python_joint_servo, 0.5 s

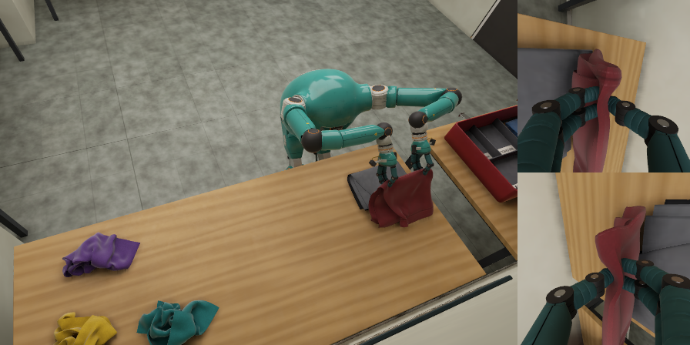R joints 145 44 -79 102 70 -85 -96, 588 48 974, 70 10 -70, -70 -9 -71, 3, tips 0 4 142, 12 24 145, -12 24 145. L joints 143 87 -80 126 74 -86 -101, 564 226 977, 70 9 -71, 70 9 71, 2, tips 0 9 143, 12 -10 145, -12 -9 145. Torso joints 278. Base. Camera 1113 -787 2130, -51 22 -83, 27 96 8
right.servo_j([2.533, 0.765, -1.381, 1.781, 1.218, -1.489, -1.668])
right.gripper.move(0.003)
right.move_thumb(0.000, 0.004, 0.142)
right.move_index(0.012, 0.024, 0.145)
right.move_middle(-0.012, 0.024, 0.145)
left.servo_j([2.491, 1.512, -1.398, 2.205, 1.291, -1.496, -1.766])
left.gripper.move(0.002)
left.move_thumb(0.000, 0.009, 0.143)
left.move_index(0.012, -0.010, 0.145)
left.move_middle(-0.012, -0.009, 0.145)
torso.move(0.278)
base.move(0.000, 0.000, 0.000)

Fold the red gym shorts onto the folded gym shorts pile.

right.servo_j([2.520, 0.773, -1.387, 1.896, 1.192, -1.523, -1.570])
right.gripper.move(0.000)
right.move_thumb(0.000, 0.025, 0.127)
right.move_index(0.012, 0.006, 0.139)
right.move_middle(-0.012, 0.004, 0.138)
left.servo_j([2.466, 1.547, -1.393, 2.331, 1.261, -1.504, -1.671])
left.gripper.move(0.000)
left.move_thumb(0.000, -0.013, 0.131)
left.move_index(0.012, 0.010, 0.136)
left.move_middle(-0.012, 0.008, 0.136)
